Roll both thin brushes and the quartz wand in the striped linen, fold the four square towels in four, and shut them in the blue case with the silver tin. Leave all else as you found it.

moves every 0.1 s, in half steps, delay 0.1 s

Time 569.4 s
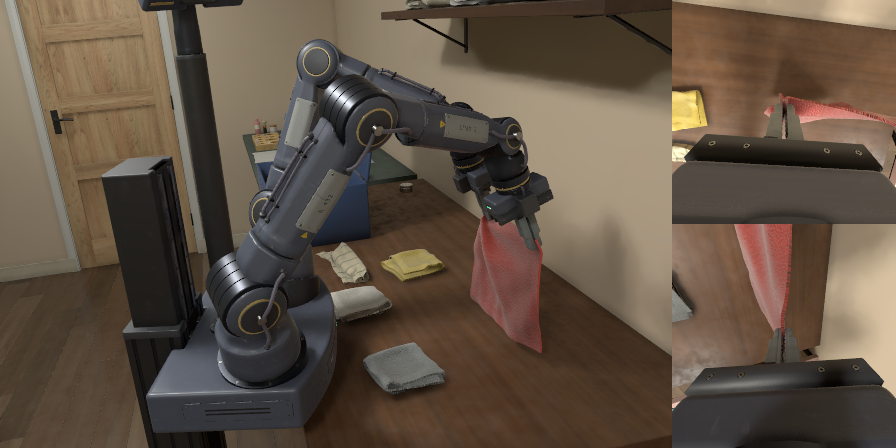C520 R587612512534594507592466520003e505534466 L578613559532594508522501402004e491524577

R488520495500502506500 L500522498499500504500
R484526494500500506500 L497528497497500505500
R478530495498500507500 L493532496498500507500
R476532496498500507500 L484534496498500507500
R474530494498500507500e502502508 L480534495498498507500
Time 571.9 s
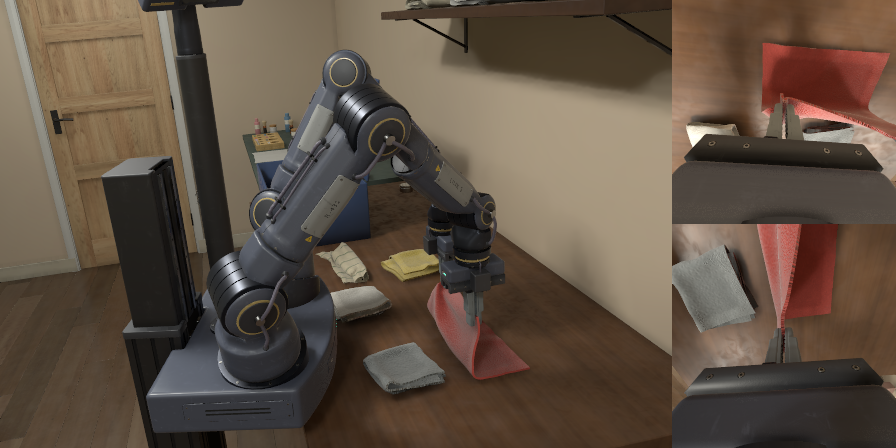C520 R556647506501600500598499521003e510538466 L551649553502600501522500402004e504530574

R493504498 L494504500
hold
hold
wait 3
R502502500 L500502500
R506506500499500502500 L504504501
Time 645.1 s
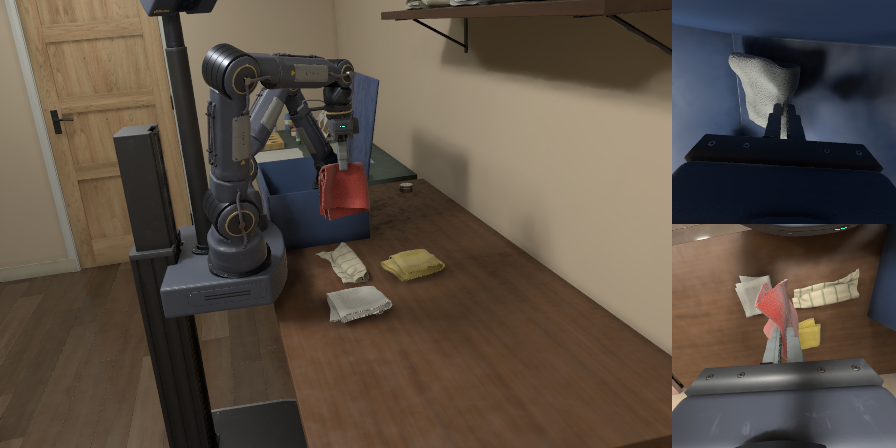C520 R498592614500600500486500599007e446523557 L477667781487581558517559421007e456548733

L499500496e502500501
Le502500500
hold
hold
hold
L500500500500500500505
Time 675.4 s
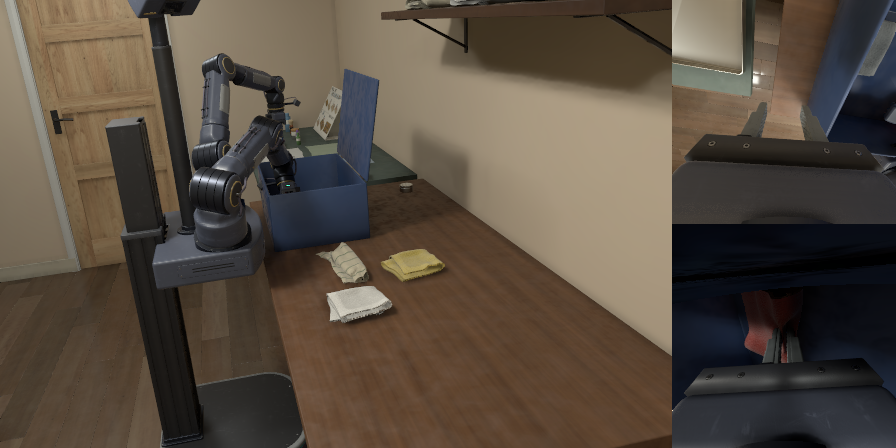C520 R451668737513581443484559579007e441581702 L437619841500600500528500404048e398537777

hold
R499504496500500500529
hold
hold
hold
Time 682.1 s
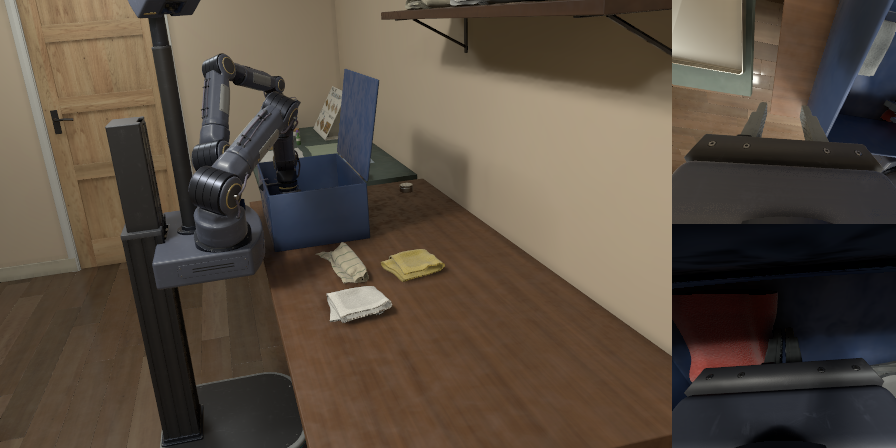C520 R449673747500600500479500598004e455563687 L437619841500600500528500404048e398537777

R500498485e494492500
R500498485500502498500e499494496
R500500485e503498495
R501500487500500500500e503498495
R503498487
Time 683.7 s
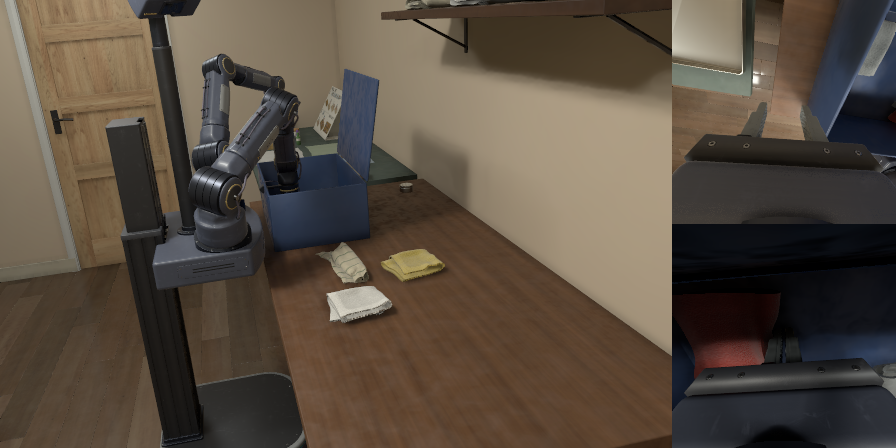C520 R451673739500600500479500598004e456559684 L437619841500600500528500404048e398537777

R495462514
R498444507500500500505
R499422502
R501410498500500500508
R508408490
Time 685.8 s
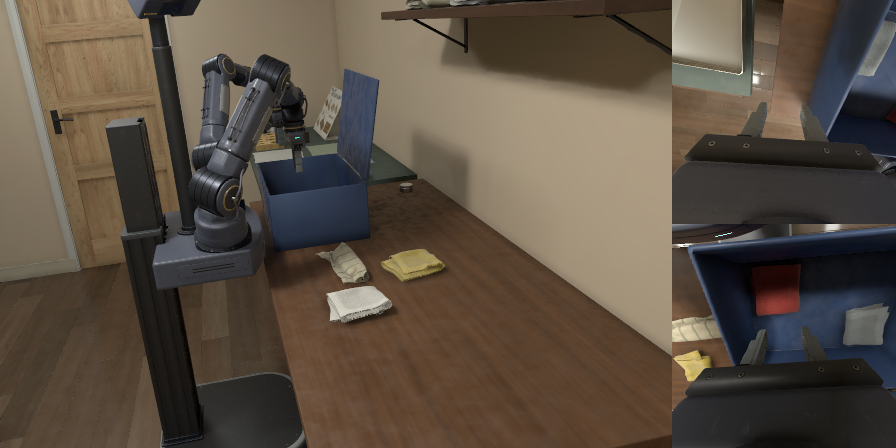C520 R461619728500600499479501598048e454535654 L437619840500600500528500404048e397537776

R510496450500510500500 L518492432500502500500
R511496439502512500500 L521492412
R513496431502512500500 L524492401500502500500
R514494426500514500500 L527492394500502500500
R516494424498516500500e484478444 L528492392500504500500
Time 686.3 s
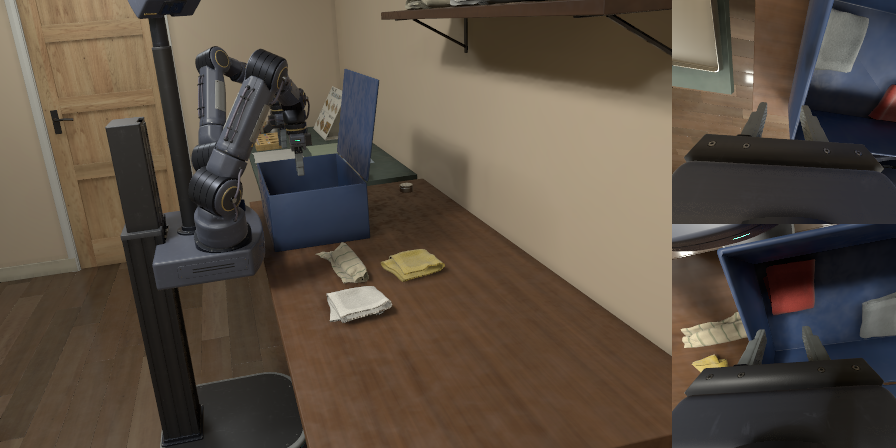C520 R464619715500600500488500599052e453530643 L442618821499600500527500404048e395530766

R514496426500516500500 L527492394
R514496426500514500505 L527492394500502498500
R514496426500514500500 L527492394500502498500
R516494424500514500504 L526492392
R516496424500516500500 L526492392498502500500
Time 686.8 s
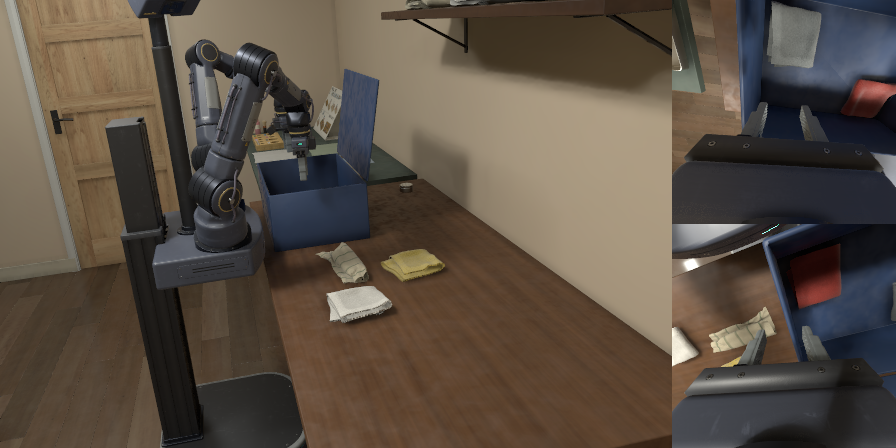C520 R468618696500600500502500600054e449525627 L449616794500600500524500403048e389524755

R514496426498516500500 L527492394500504500500
R514496426498514500500 L529492394
R514494426500514500500 L529492394498502499500
R514494426500514500500 L527494394
R514496426500516500503 L526496390496502499500
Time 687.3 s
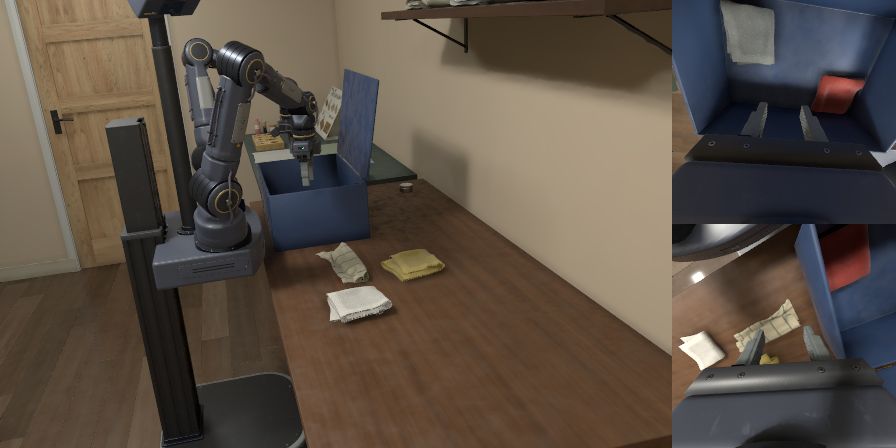C520 R472617677500600500516500599056e441523613 L456615766500600501522501403048e387523751

R514496426500516500500 L527496394496502499500
R514496424500516500505 L528498392493502498500
R512498427498518500500 L528498392491500498500
R511500429498518500500 L529498394491500498500
R512500427500520498500 L529498394489500499500e559514528
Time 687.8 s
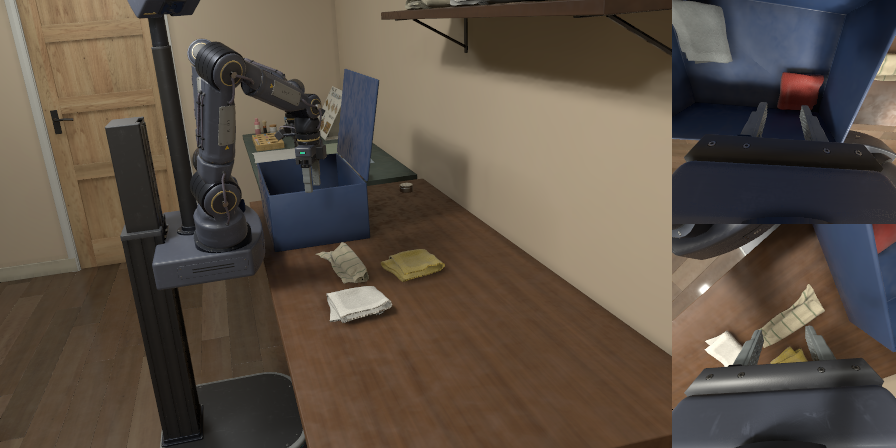C520 R476616657499600501530500595061e431523603 L464614738501600496521496402048e393524755

R512502425500520498500 L530500391489500497500e566518524
R510502427498522500500 L529500394491500496500e570518515
R510502427498522500504 L529498394491500498500
R510502427500522500500 L527498394489500499500
R508504426500522500505 L526500392489500497500
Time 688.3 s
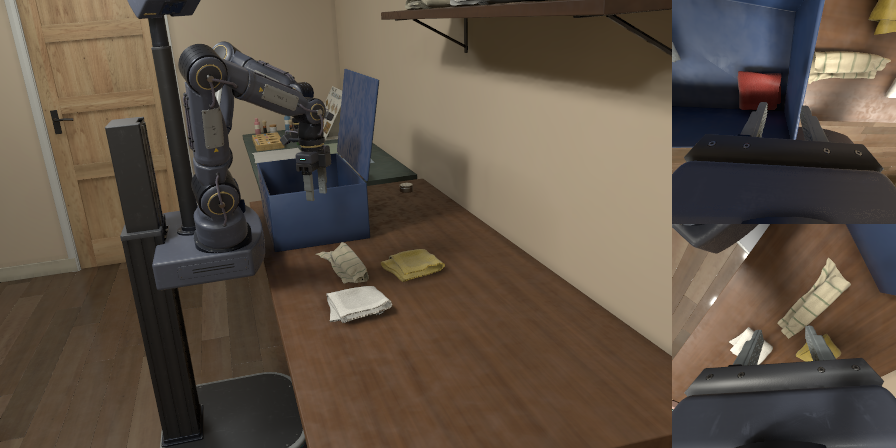C520 R479617638500600500548500588061e422523597 L471614709502599489521488403048e411528760

R508504426500522500500 L526502392491500496500
R510504425498524500506 L528504392491500496500
R510504425498524500500 L529514394489500497500
R510504427500522498500 L527522396487500497500e576526460
R508502428500522498500 L524532399487500497500e574530457
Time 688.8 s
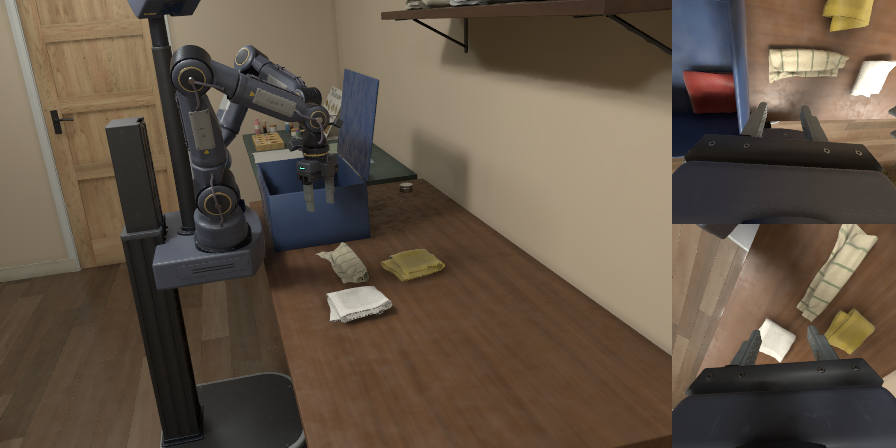C520 R482618618499600500565500576067e417523596 L479616681504598480521480404048e432533752

R508502428498524500503 L523540403486500495500e568530452
R509504430498524500500 L523546405486500495500e563532447
R510504427500522500500 L523548405486500495500e560534443
R510504427500522500500 L523548405486500495500
R510502427500522498500 L523548405484500496500
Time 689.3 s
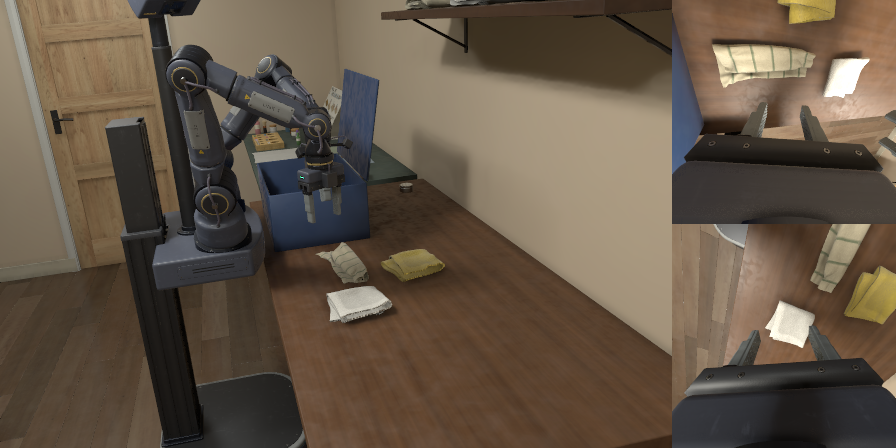C520 R485619599500600501580500561070e416523596 L485627654506595470520469407048e450541738

R509502430498522499500 L522550408484500496500
R509502430498522500504 L522550410484500496500
R509504430500524500500 L523556412484500496500
R509504430500524500505 L522560416484500496500e539558441
R508502428498524500500 L521566418482500494500e535562444
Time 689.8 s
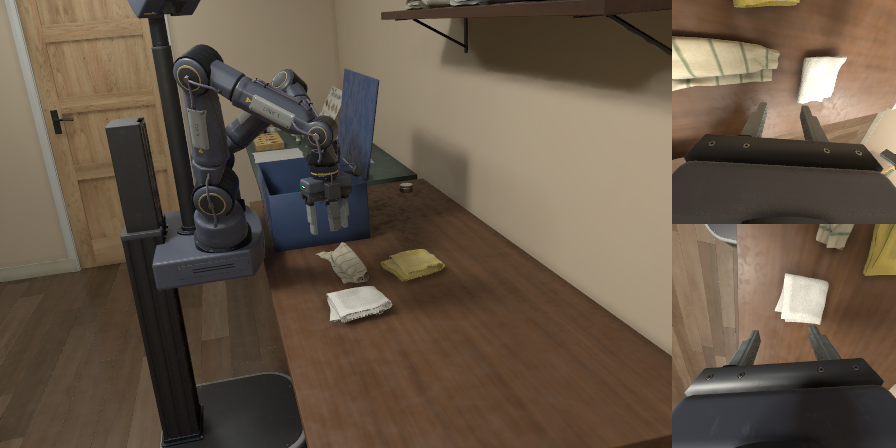C520 R488620580500600501590500543074e422523596 L491640629509590458519457412048e461552720

R509502430498522500500 L520566423482500494500e529564445
R507502438500520498500 L516560434484500494500e523558451
R506502451500516498500 L513550447486500495500
R503500462498512500500 L509536461489500497500
R502500475498508500500 L508526475491500498500
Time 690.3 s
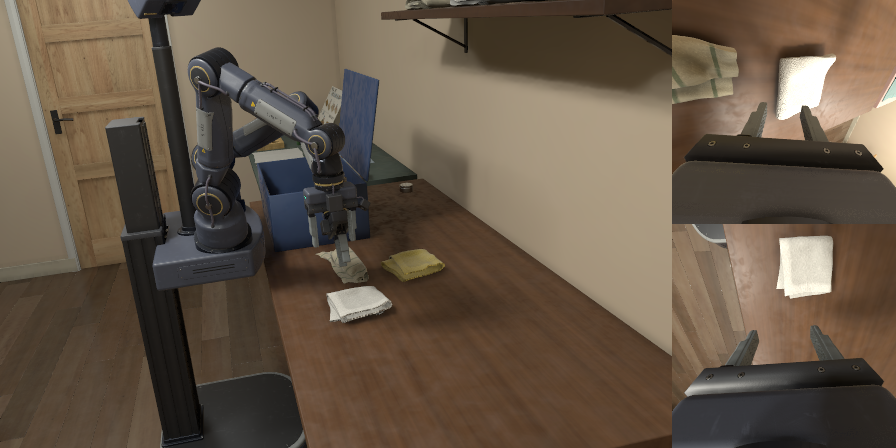C520 R491622562500600501597500525075e430525595 L495657609511583446517445419048e468568706

R499498488 L503512489
R499498496
L499498502500498498500
hold
hold
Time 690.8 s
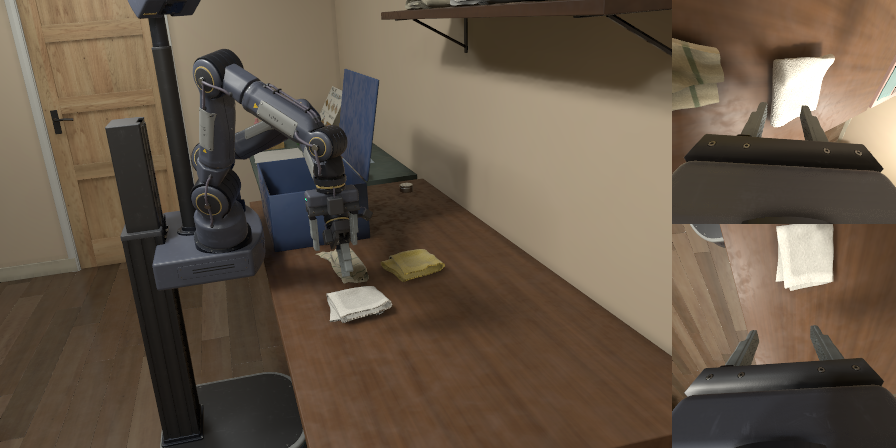C520 R491622558500600500598500521075e432526595 L496661606512581443517442421048e469572703

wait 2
R497496505
L499498502
R497498505
L497498503
hold
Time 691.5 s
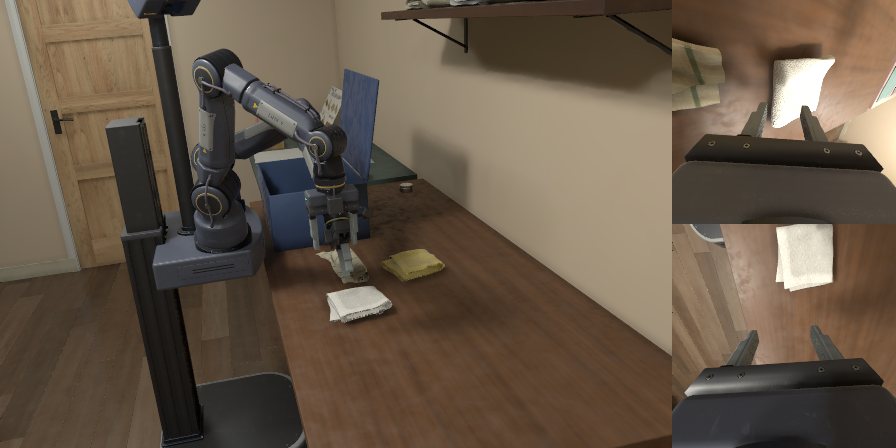C520 R491622559500600500598500521075e432526595 L496661606513581443517441421048e469572703

hold
L500500500
L501504498
L503510495
L502514491
L503516489500502500500
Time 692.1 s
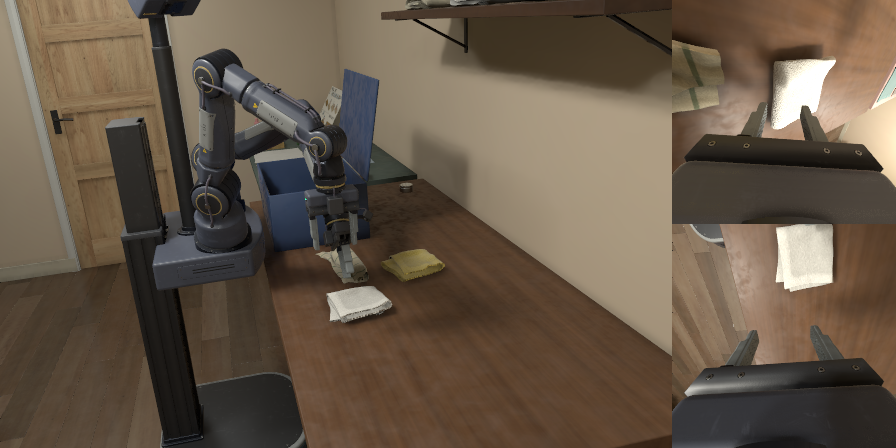C520 R491622559500600500598500521075e432526595 L497662605513581443517441421048e470573703

L505520488
L505522486
L503522487
L501518487500500498500
L501514489
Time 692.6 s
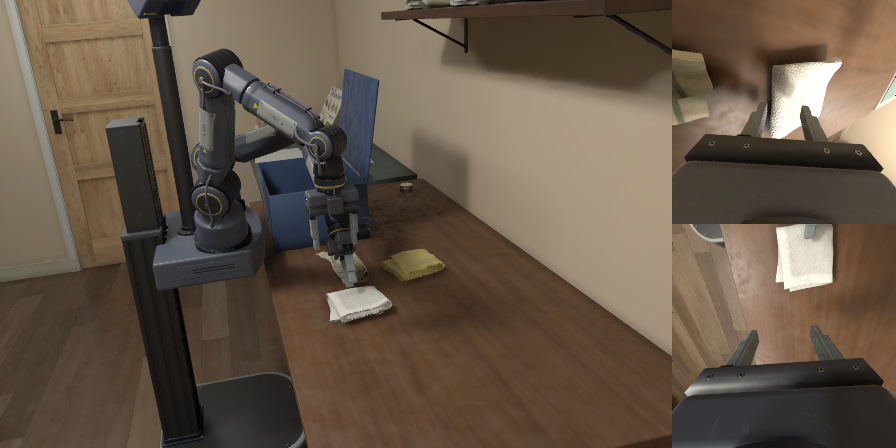C520 R491622559500600500598500521075e432526595 L498668602512581443517442421048e471579699

L500510492
L501506496
hold
L498498500
hold
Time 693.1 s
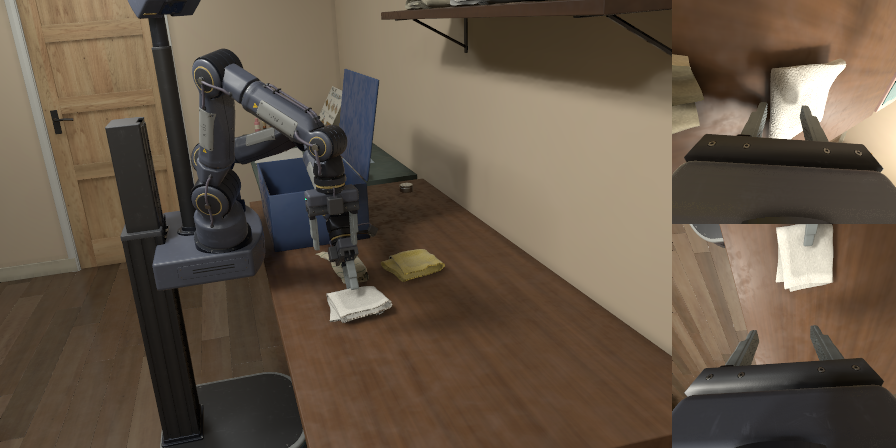C520 R491622559500600500598500521075e432526595 L499671600512581443517441421048e471582697

hold
L498498500500500500496
hold
L498500500500500500492
hold
L498500500500500500496
L498500500
L498502499500500500496
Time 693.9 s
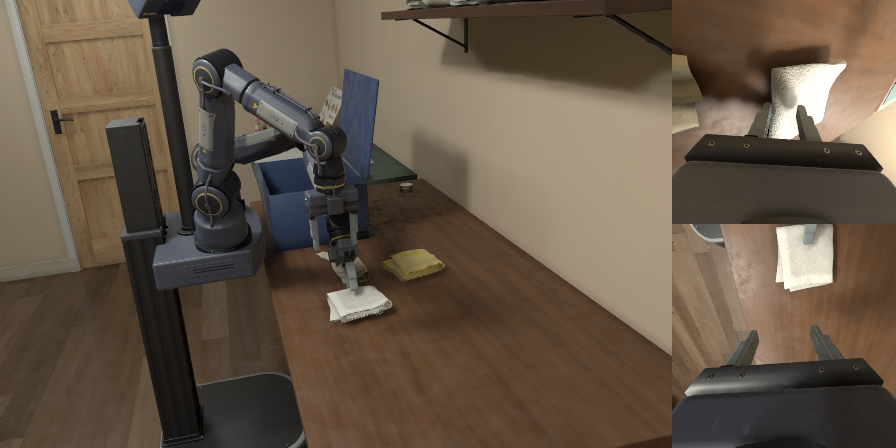C520 R491622559500600500598500521075e432526595 L499671599512581443517441421036e471582696

L500502498
L500502498500500500496
hold
L496500501500500500496
L498500499
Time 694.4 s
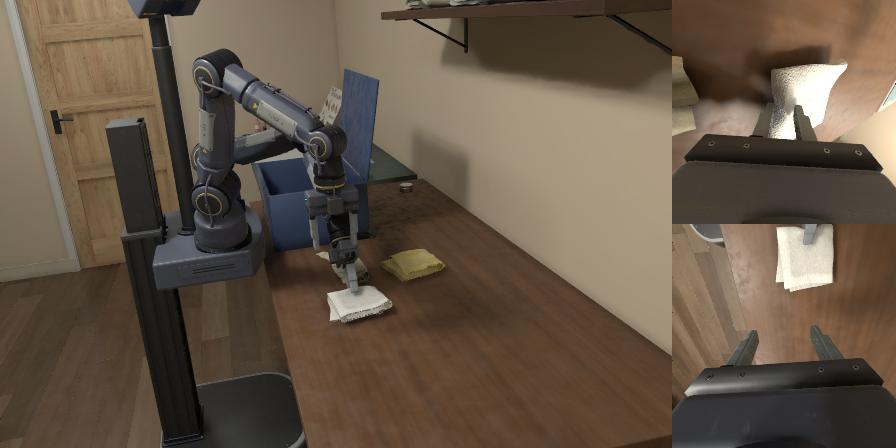C520 R491622559500600500598500521075e432526595 L499672599512581443517442421028e471583696

L498502499500500498496
L498502499
L498500500500500500496
L500500498
L500502498500500500495
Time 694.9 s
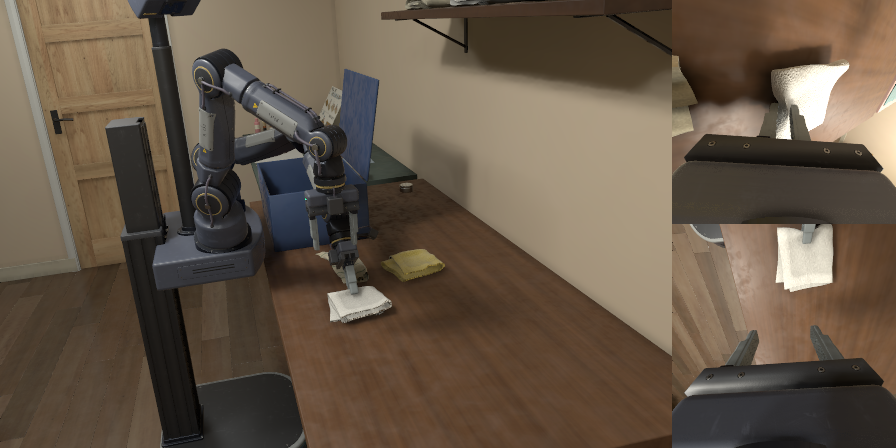C520 R491622559500600500598500521075e432526595 L499672598512581443517442421016e471583695

hold
L498500500
L498500500498500500495
hold
L499500502500500500500
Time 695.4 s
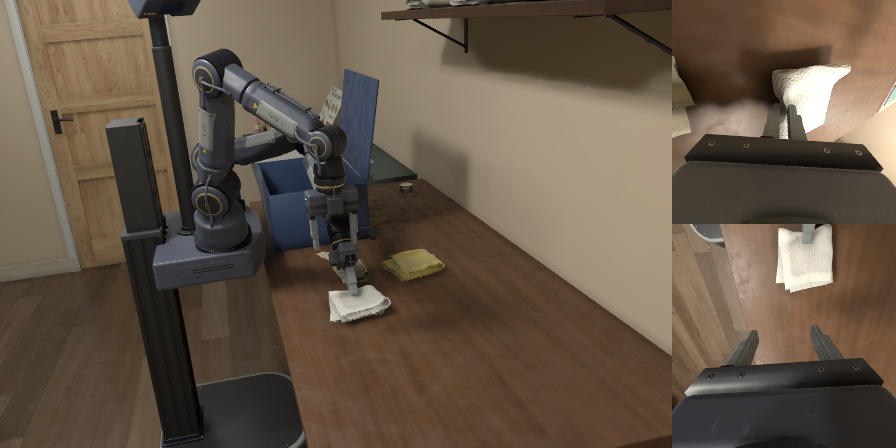C520 R491622559500600500598500521075e432526595 L499673598512581442517441421010e471584695

hold
L498500500500500500495
hold
hold
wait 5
L497496503502500500500
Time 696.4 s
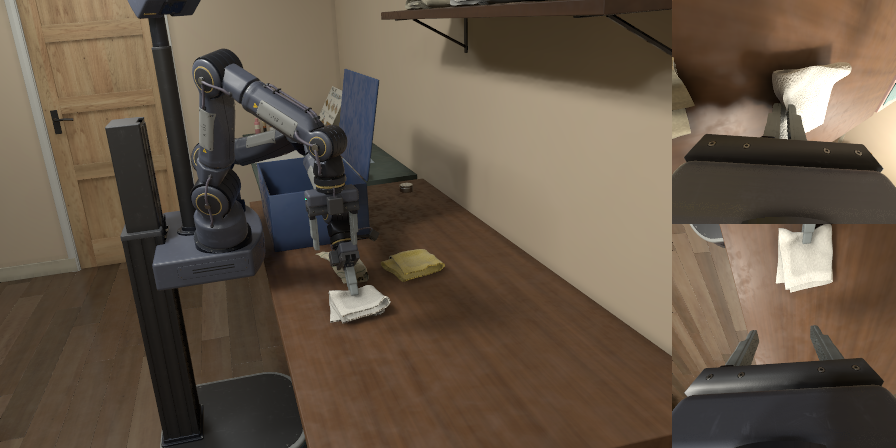C520 R491622559500600500598500521075e432526595 L499673598512581442517441421009e471585695

L497490503504500501500
L499484502509500502500
L499478502511498501500
L497472503511498501500
L499468502513500503500
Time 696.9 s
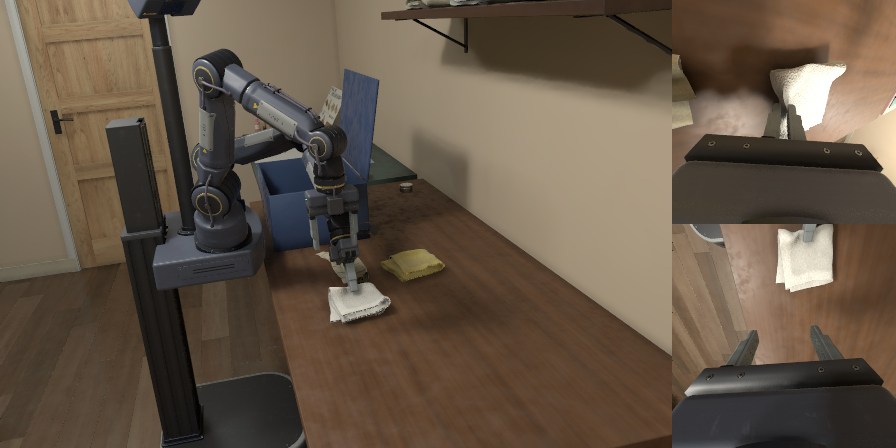C520 R491622559500600500598500521075e432526595 L499670598511584448518446417009e470582694

L499466502515500502500
L497466505516500504500e490488486
L497466505516500504500e490490486
L500466506515500502500e489490482
L498466507515500502500e487488483
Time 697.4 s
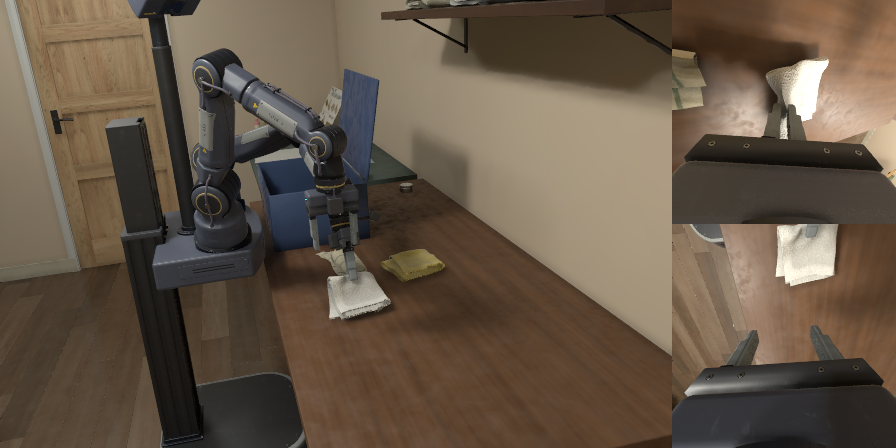C520 R491622559500600500598500521075e432525595 L499661599509591459519458411008e467578690

L496466509515500502500e487488483
L499464511516500504500e487492483
L497464513516500504500e489494482
L497466513516498504500
L497466513515500502500
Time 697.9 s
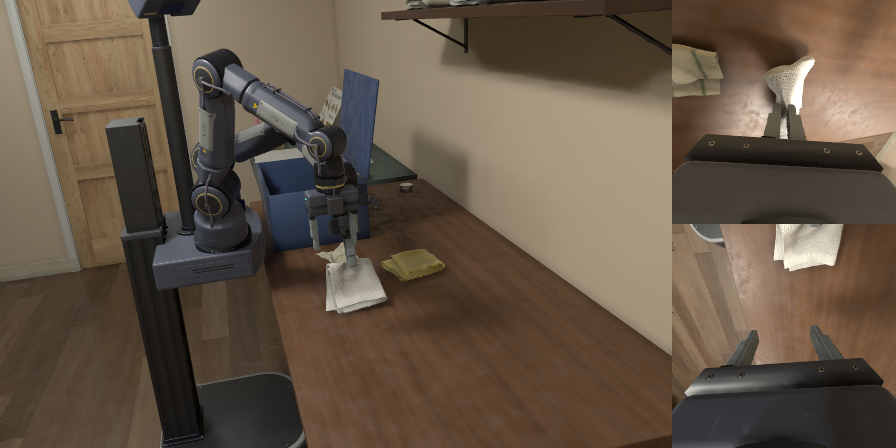C520 R491622559500600500598500521075e432525595 L499652601506596472520471406008e464574686

L497466513515500502500
L498464515515500502500
L498462517515500502500
L497460521513500503500
L496460524511500503500
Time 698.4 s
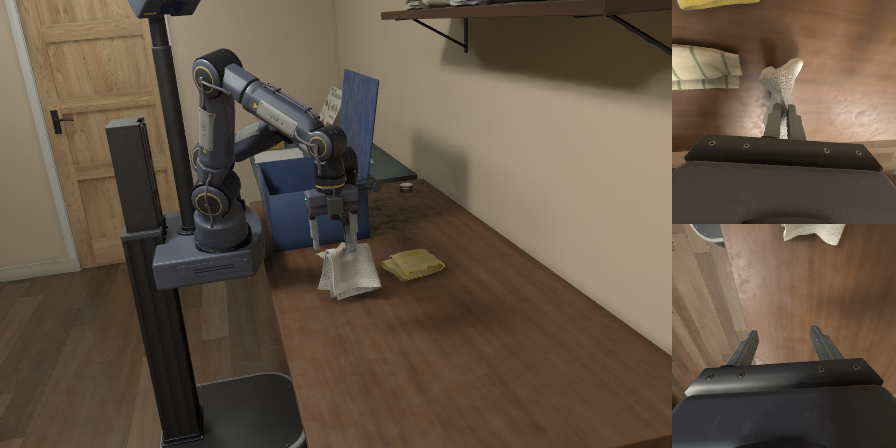C520 R491622559500600500598500521075e432525595 L499643605504599485521484403008e460572682

L496460526511500501500
L496460526509500502500
L497462528507500502500
L497462528507500502500
L495462530509500502500
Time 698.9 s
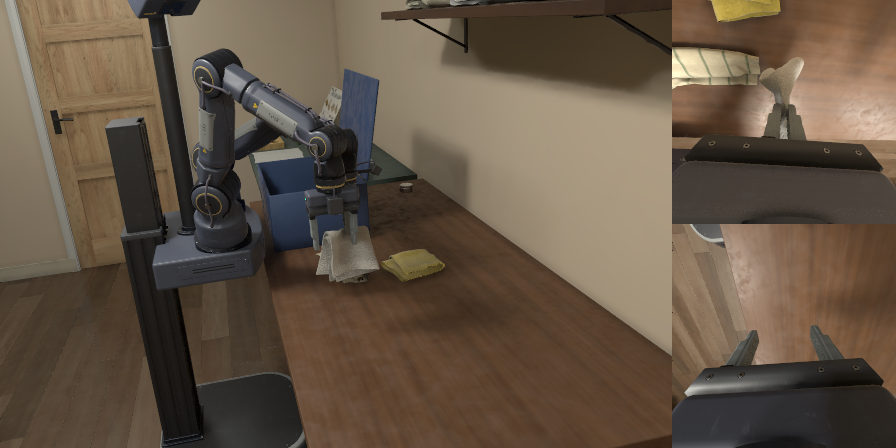C520 R491622559500600500598500521075e432525595 L499633611502600492521492402008e459567683

L495462528508500500500
L494462526506500500500
L496466524506498500500
L497472521
L498480515504500501500
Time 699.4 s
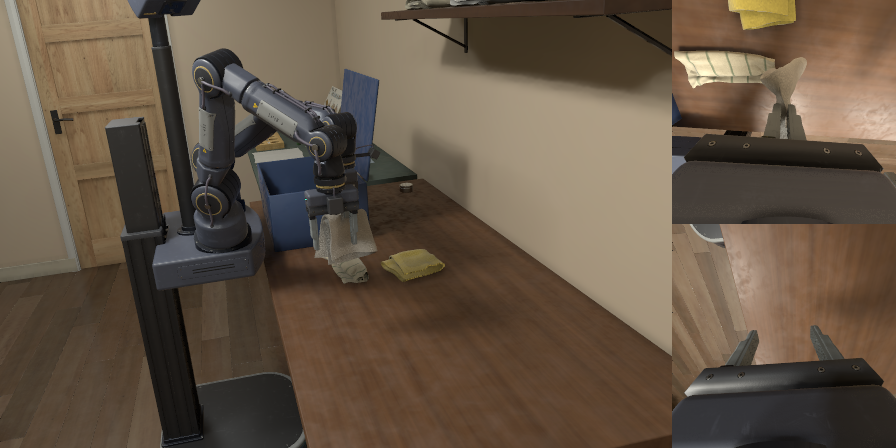C520 R491622559500600500598500521075e432525595 L499624617501600498521498402008e457562685

L497484513
L498492507502500501500
L497496505
hold
hold
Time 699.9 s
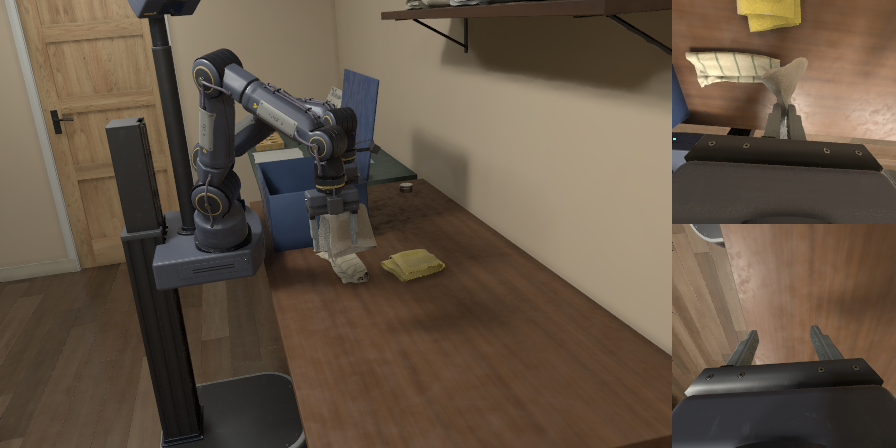C520 R491622559500600500598500521075e432525595 L499622619500600500521500402008e457561686

hold
hold
hold
L497498503
L496492509
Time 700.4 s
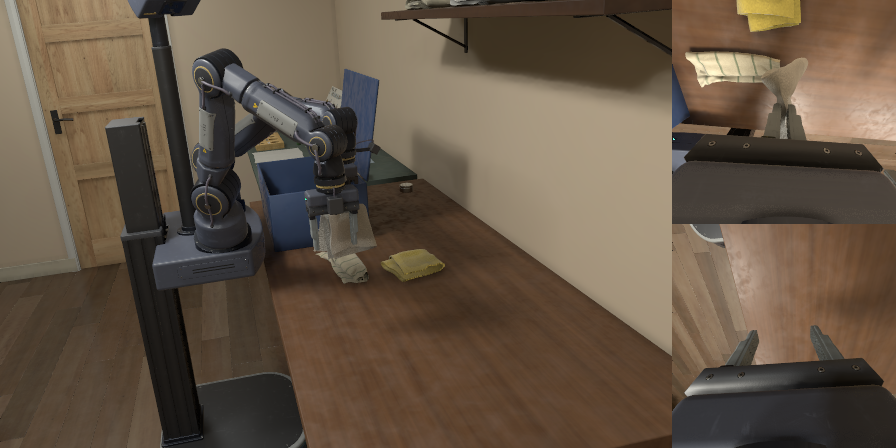C520 R491622559500600500598500521075e432525595 L499622619500600500521500402008e457561686

L495486520
L496478532
L494472541e504476540
L492466551
L492460560
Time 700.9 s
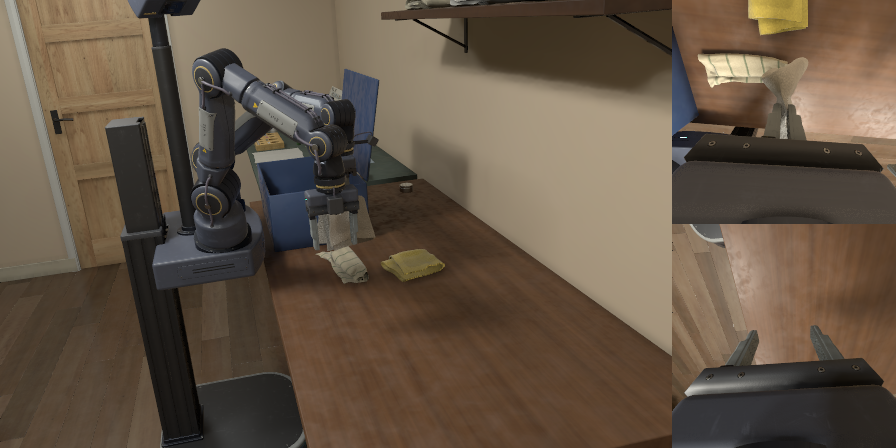C520 R491622559500600500598500521075e432525595 L498617626500600500521500402008e457556692

L492456564
L492456564
L492456564
L492456564
L491458562
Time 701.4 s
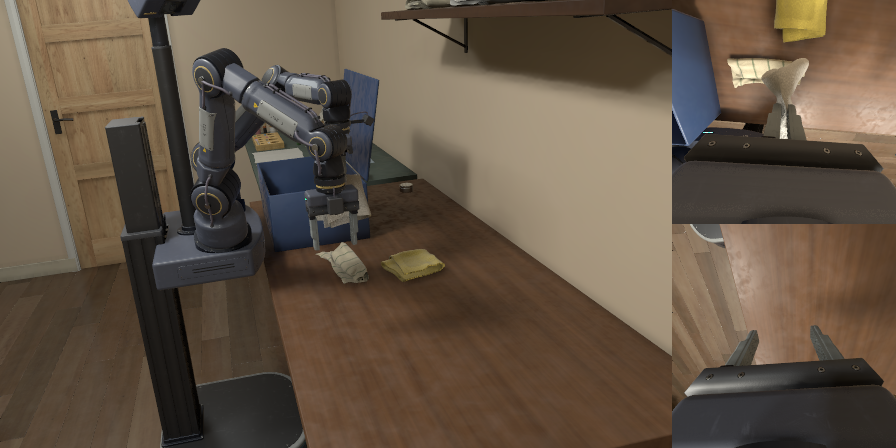C520 R491622559500600500598500521075e432525595 L497606642501600500521500402008e455546707

L493456564
L493456562e484480550
L491456562e482482550
L492458564
L492456564500500500500
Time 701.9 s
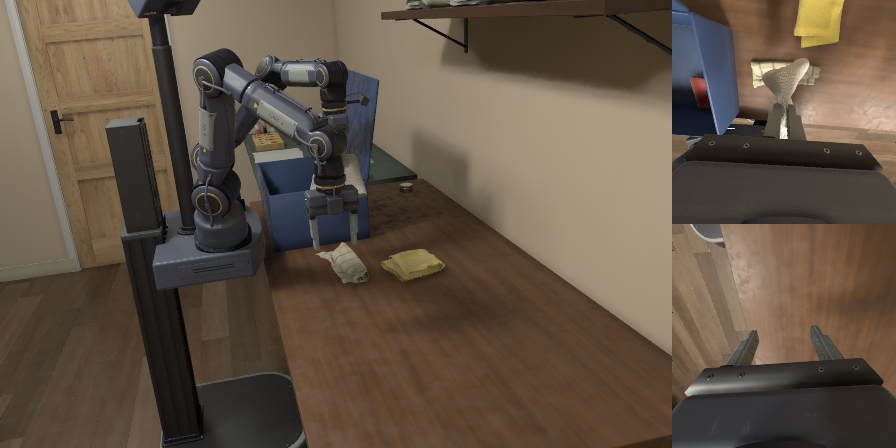C520 R491622559500600500598500521075e432525595 L496595659501600500521500402008e450539721

L492458566
L492462566
L491470570
L489476571
L488484575
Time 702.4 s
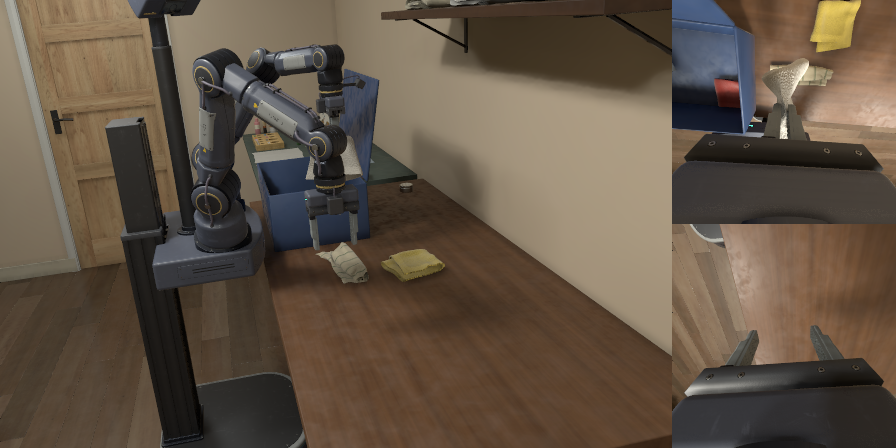C520 R491622559500600500598500521075e432525595 L494586676501600500521499402008e442534733

L488492575
L488496575e469494547
L488498575
L488500575
L488500575
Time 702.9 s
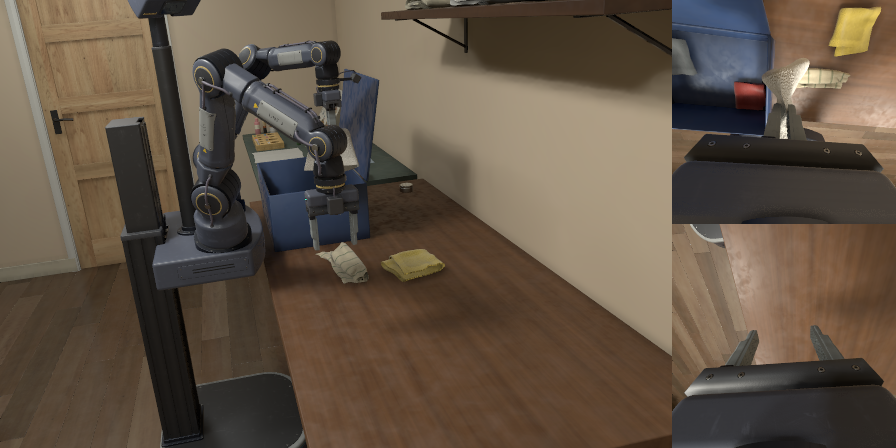C520 R491622559500600500598500521075e432526595 L492585695501600500521499402008e433531745

L489498577
L488498575
L488500573
L488506575
L490522566
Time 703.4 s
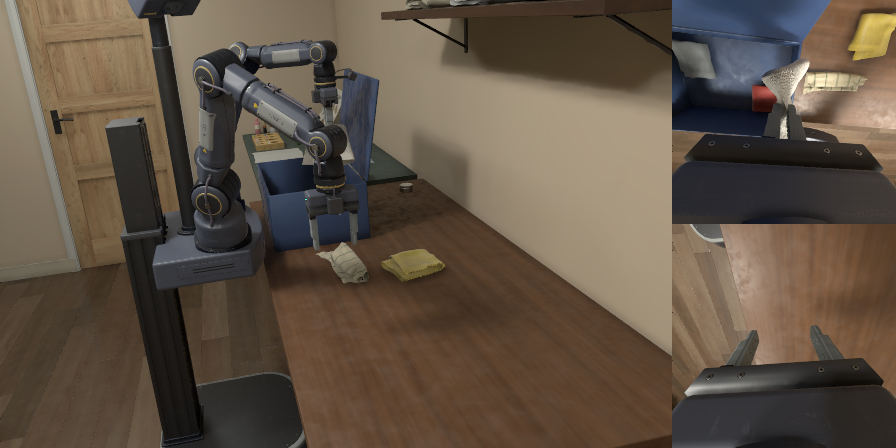C520 R491622559500600500598500521075e432526595 L490585715501600500521499402008e423529753

L493538555
R498498500 L498556533
L501566512
L502574500e520512514
L503572495
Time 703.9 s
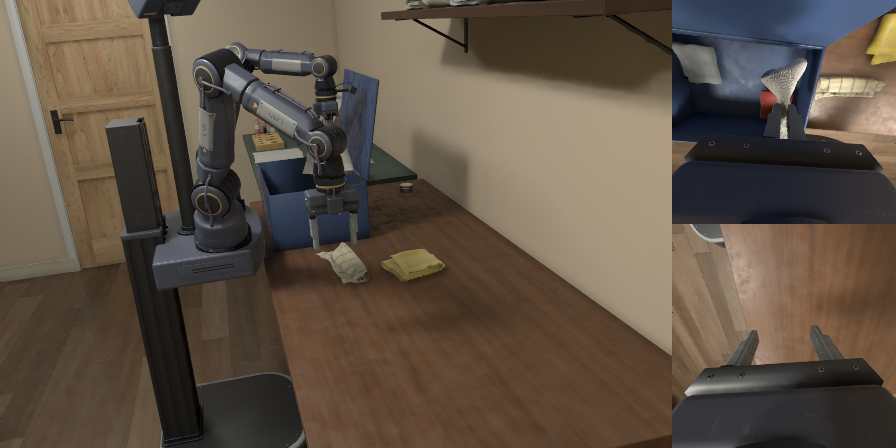C520 R491622559500600500598500521075e432526595 L490598724500600500521500402008e419529757

L505572495
L506570492496500499500
L507572486491500498500
L507568480486500495500
L510562473480500495500
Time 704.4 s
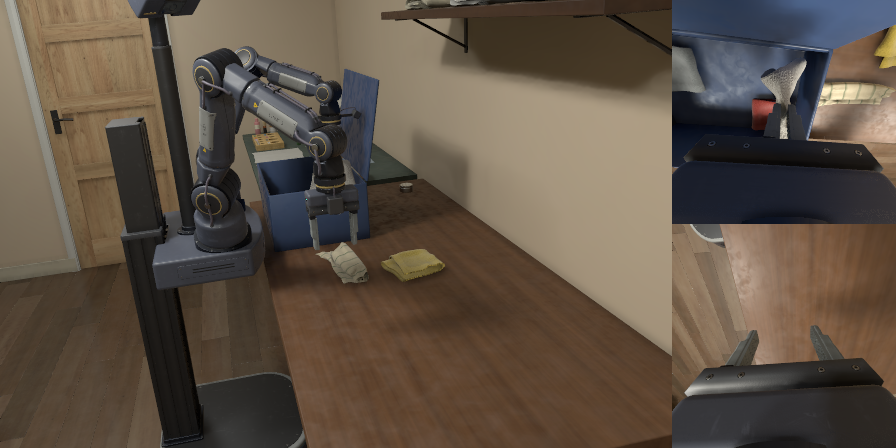C520 R491622559500600500598500521075e432525595 L492618721501600496521496402008e426533760

L511554470476500494500
L510544473478500495500
L508532475482500494500
L506524482484500496500
L503516489489500497500
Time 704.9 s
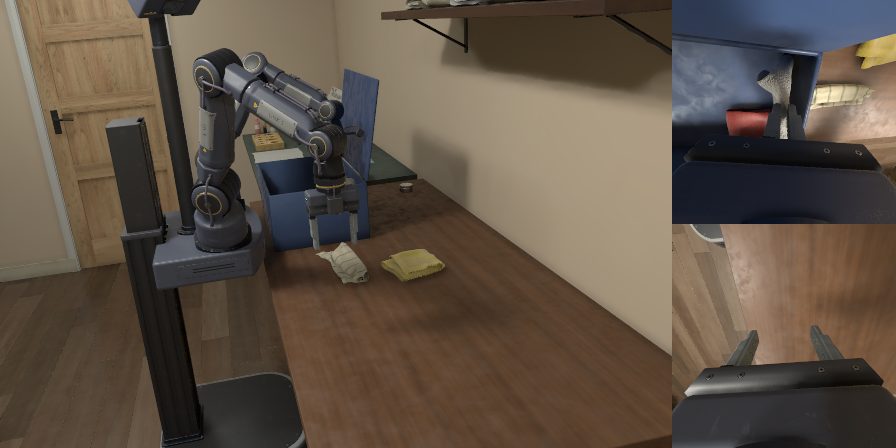C520 R491622559500600500598500521075e432525595 L495630714505598479520478405008e431538764

L501508496
L498500499
L498498500498498500500
L498498500
hold
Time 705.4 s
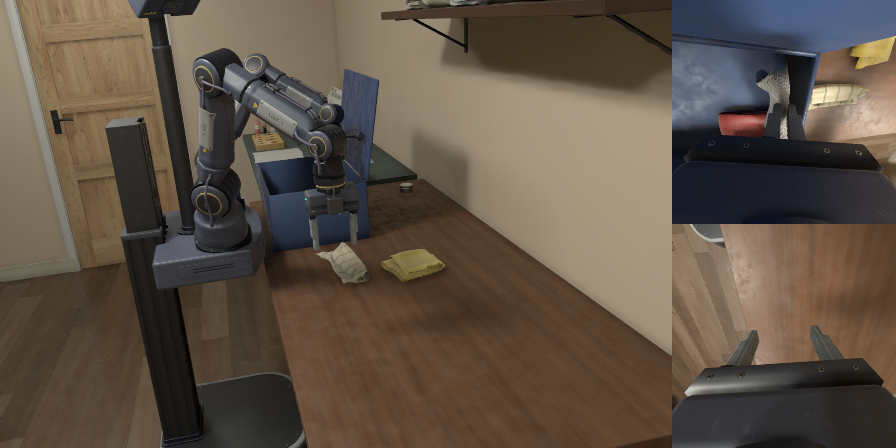C520 R491622559500600500598500521075e432525595 L495632713506597475521474406008e432540765

hold
L497502503
L497506505498500499500
L496512507496500499500
L497516511495500497500
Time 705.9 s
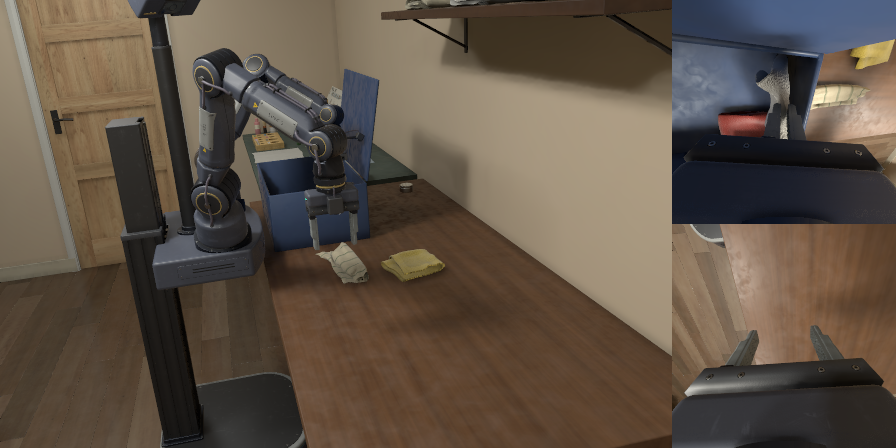C520 R491622559500600500598500521075e432525595 L495633714506596474521473406008e432540765

L495522514493500498500
L494526516493500498500
L494528518491500498500
L495528520491500498500
L495528520491500498500e499526529
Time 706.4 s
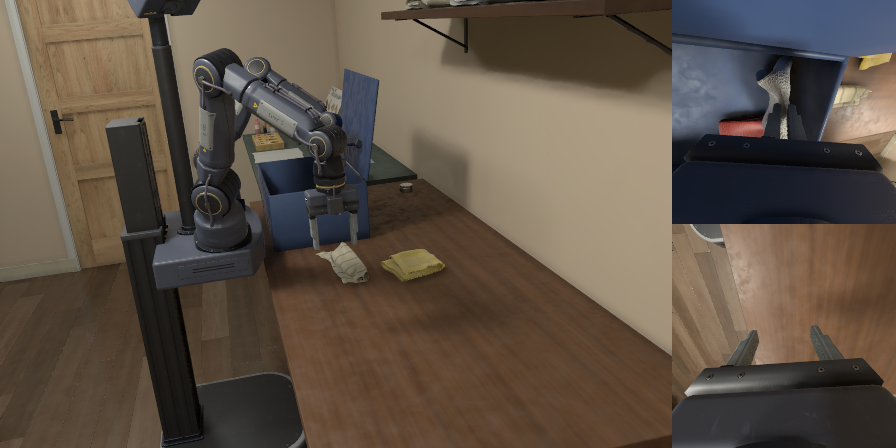C520 R491622559500600500598500521075e432525595 L494640717507594468520467408008e432543770

L493528520491500498500
L493528520491500498500
L493526522491500498500
L493526522491500498500
L493526522491500498500
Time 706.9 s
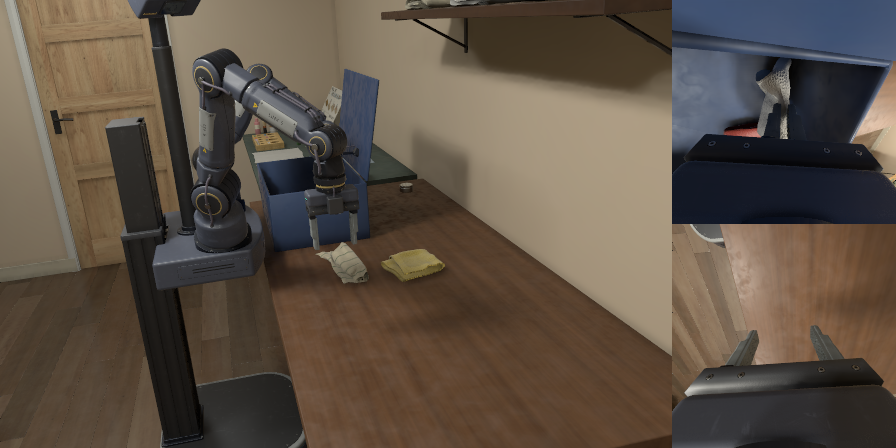C520 R491622559500600500598500521075e432526595 L493647723508592461519460410008e431549777

L493524522491500498500
L493526522491500496500
L493526522491500496500
L493526520489500499500
L493526520489500499500
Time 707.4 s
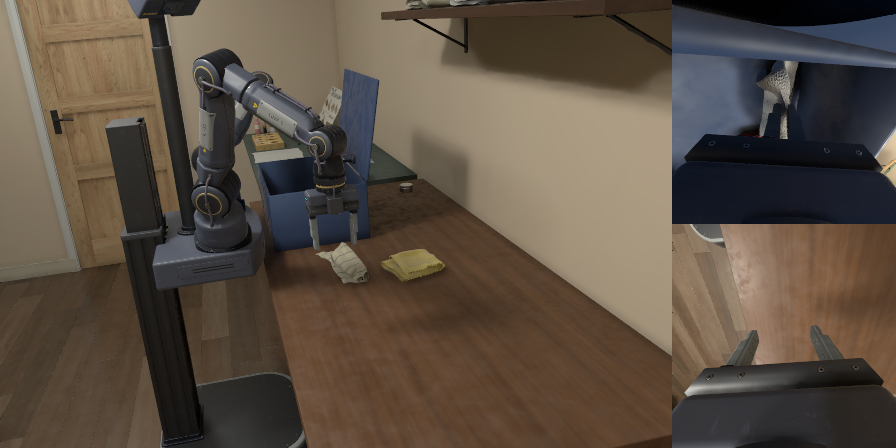C520 R491622559500600500598500521075e432526595 L492654729510588454518452414008e429556784

L493528520489500497500
L495528520489500497500
L495526520489500499500
L493526520491498498500
L493528520493498498500
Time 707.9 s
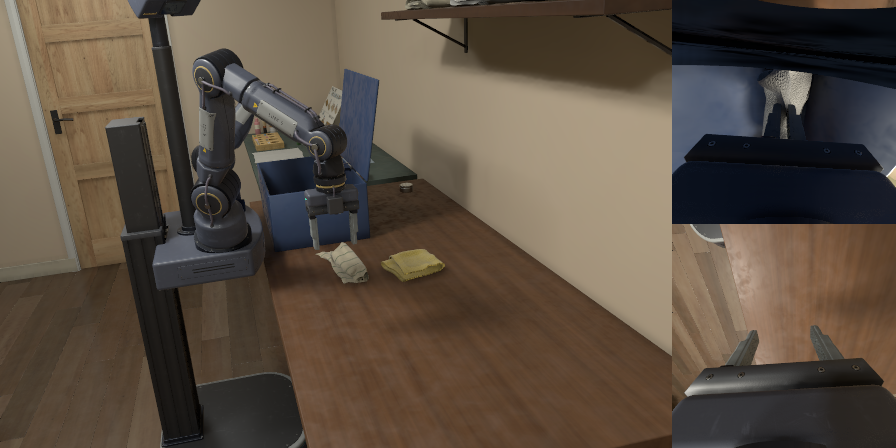C520 R491622559500600500598500521075e432526595 L491662734511583445517444419008e427565791

L494526516493500498500
L496524516
L497518511
L496512507
L497508505
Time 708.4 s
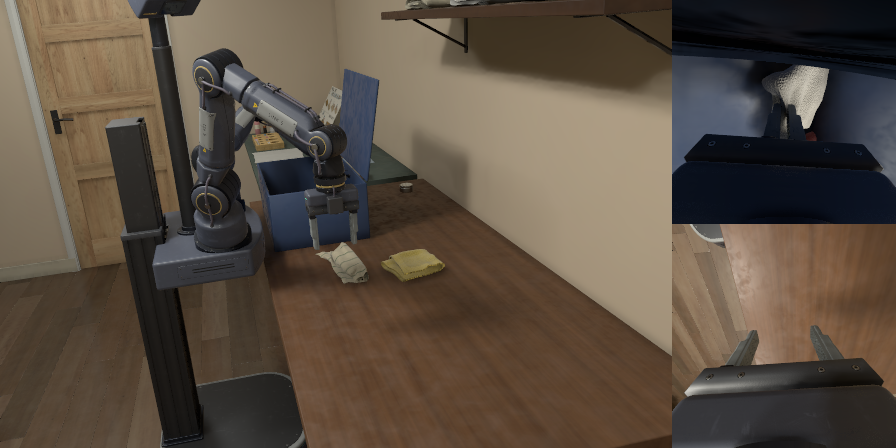C520 R491622559500600500598500521075e432526595 L490668738513581442516441421008e425573796

hold
hold
hold
L498496500502500501500
L499490502
L497484503504500501500
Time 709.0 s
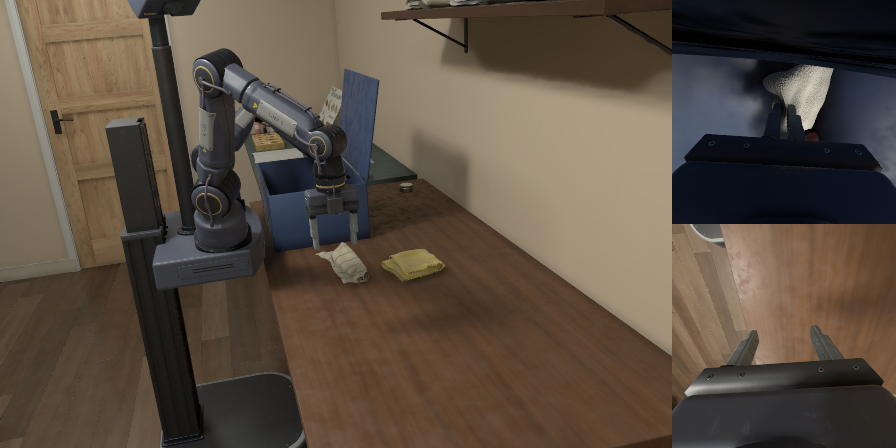C520 R491622559500600500598500521075e432526595 L490668739512581442517441421008e425573796

L497480503506500500500
L497476505509500502500
L498472507509500504500e497472488
L498468507511500503500
L496470507509500502500
